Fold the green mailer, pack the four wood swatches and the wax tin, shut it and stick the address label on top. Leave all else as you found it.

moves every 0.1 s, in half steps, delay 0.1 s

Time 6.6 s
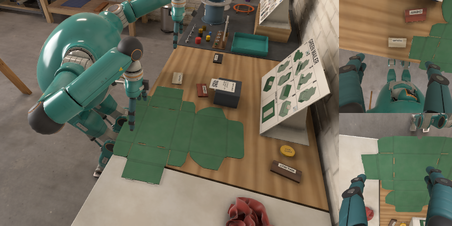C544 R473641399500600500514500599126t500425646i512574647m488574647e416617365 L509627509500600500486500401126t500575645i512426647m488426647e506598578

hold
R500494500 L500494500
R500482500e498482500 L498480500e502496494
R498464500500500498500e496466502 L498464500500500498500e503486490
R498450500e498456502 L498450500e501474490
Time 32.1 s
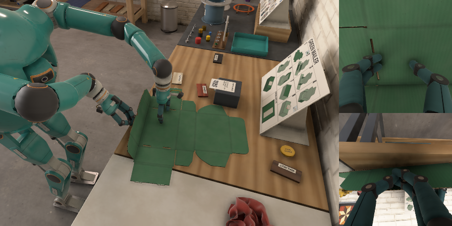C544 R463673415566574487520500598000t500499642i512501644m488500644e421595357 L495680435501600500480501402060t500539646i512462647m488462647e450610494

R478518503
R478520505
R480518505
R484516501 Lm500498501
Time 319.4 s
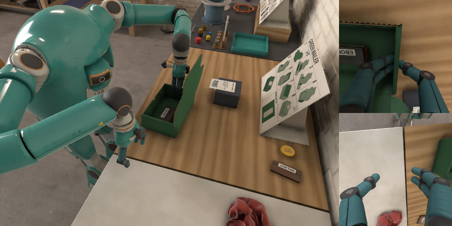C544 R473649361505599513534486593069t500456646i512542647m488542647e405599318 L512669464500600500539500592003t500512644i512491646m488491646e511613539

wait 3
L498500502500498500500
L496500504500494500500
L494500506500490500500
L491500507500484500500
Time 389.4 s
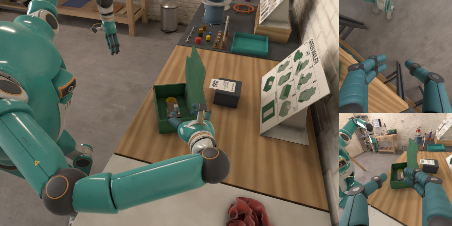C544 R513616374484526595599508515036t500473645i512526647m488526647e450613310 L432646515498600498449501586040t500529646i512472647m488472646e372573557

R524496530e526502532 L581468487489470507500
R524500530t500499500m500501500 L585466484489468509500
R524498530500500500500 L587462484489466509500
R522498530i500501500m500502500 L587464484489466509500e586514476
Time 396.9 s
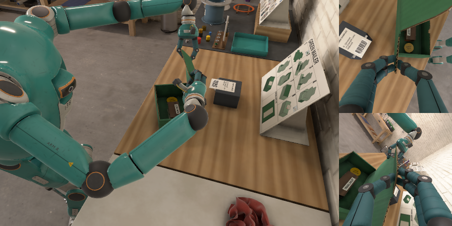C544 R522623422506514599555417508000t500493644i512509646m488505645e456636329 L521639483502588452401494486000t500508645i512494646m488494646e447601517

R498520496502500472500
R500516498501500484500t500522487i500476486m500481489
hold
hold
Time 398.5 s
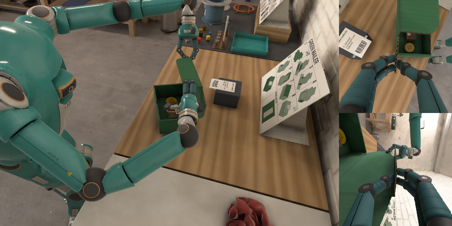C544 R520630422510495599484401497000t500493644i512508646m488505645e448653336 L522639483501588452401494486000t500508644i512494646m488494646e447601517

R506518498504502468500
R506518498504500472500
R506514498504500476500
R504510498501500486500
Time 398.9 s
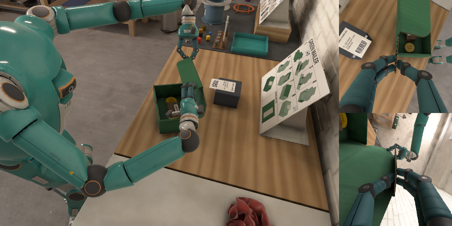C544 R521633422509490599461408494000t500493644i512508645m488505645e447656340 L522639483501588452401494486000t500508644i512494646m488494646e447601517

R502508498500500496500
hold
hold
R500500498497500514500t500522488i500476486e501492482
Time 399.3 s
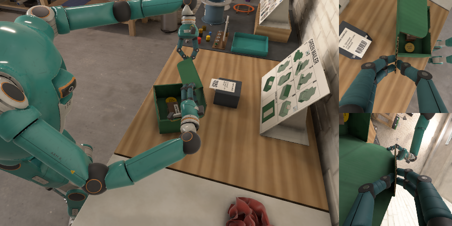C544 R521634422508488599455411493000t500493644i512508645m488505645e447657342 L522639483501588452401494486000t500508644i512494646m488494646e447601517

R496492498494500528500e500486472
R496488498494500536500
R496488498493500538500
R498490500493500538500
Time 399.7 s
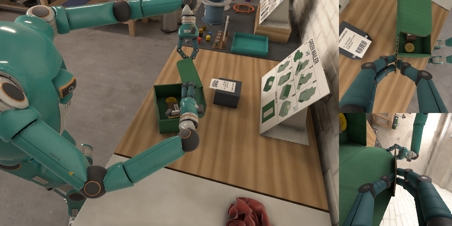C544 R521632422510492599470405495000t500492644i512507645m488505645e447655338 L522639482501588452401494486000t500508644i512494646m488494646e447601517

R500488500493500538500
R500488500493500538500
R500486498493500538500
R500486498494500536500
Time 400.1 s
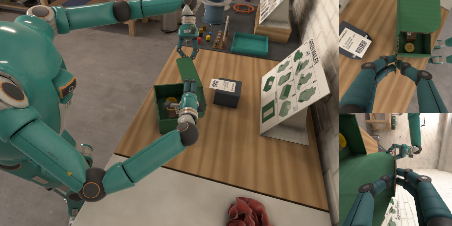C544 R520629422511499599498400499000t500492644i512507645m488505645e448650333 L522639483501588452401494486000t500508644i512494646m488494646e447601517

R502486498494500536500
R502488498494500536500e515466483
R504488498494500532500e515466485
R504488498496500530500
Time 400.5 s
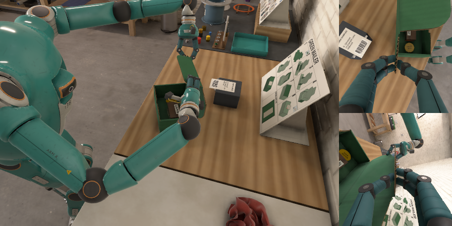C544 R521627422511507599525403504000t500492644i512507645m488505645e451644330 L522639483501588452401494486000t500508644i512494646m488494646e447601517

R504490500496500528500t500517491i500482490m500486493
R504490498496500524500t500506497i500494497m500495498
R504492498497498520500t500499500i500501500m500501500
R502494494497498514500t500498500i500502500m500502500
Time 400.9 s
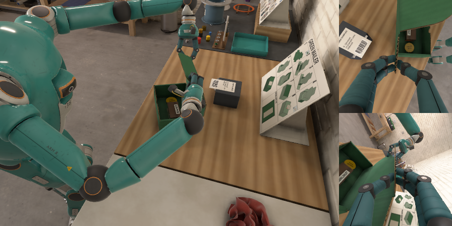C544 R521625422509512599544410507000t500491645i512507645m488505645e454639329 L522639483501588452401494486000t500508644i512494646m488494646e447601517

R501496492497500510500t500497500i500503500m500503500
Rt500497500i500504500m500504500
R500500498t500488500i500512500m500513500
Ri500511501
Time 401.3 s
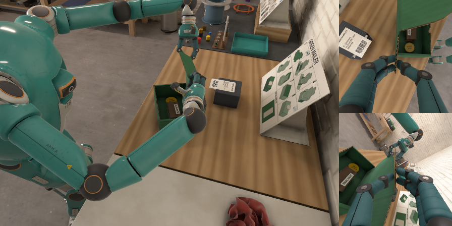C544 R522624421508514599551414508004t500488645i512510646m488509646e455637328 L522639483501588453401494486000t500508644i512494646m488494646e447601517

Ri500509501m500510501
hold
R498500498t500498501i500503501m500503501
R499498484500500502500i500502500m500502500
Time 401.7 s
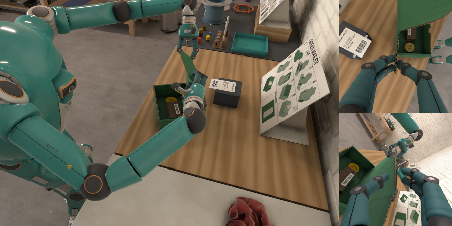C544 R522624421507514599551414508026t500477645i512521646m488520646e455637328 L522639483501588452401494486000t500508644i512494646m488494646e447601517

R500496468500500504500t500498500i500503500m500503500
R499492458498500506500
R499492456495502510500m500502500
R502494464487506515500t500499500
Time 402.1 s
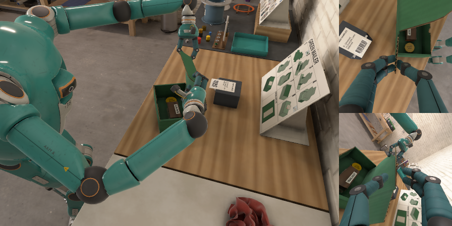C544 R522623415507515599553416509031t500475645i512524647m488523647e453636325 L522639483501588452401494486000t500508644i512494646m488494646e447601517

R506498472479508519500i500501500m500501500
R509498481477508520500e509446479
R511500483476510522500t500499500m500501500
R513500485476510522500
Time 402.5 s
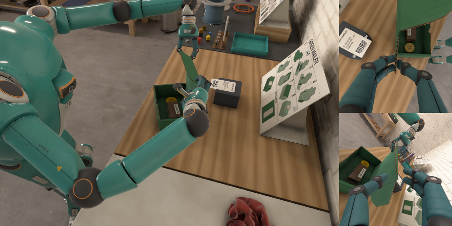C544 R523622408509528596564425516033t500475645i512525647m488524647e454627319 L522639483501588452401494486000t500508644i512494646m488494646e447601517

R513502489474510522500t500499500i500501500m500501500
R515502491474510522500
R515500493476510522500t500499500m500501500
R514500495476510522500
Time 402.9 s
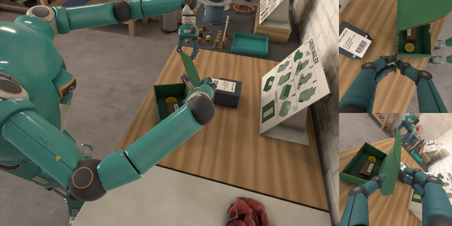C544 R526623405510546588577441522034t500474645i512525647m488525647e457617319 L522639483501588452401494486000t500508644i512494646m488494646e447601517

R514502495474510522500
R514502497475510520500
R516502499477510520500
R516502499476510522500
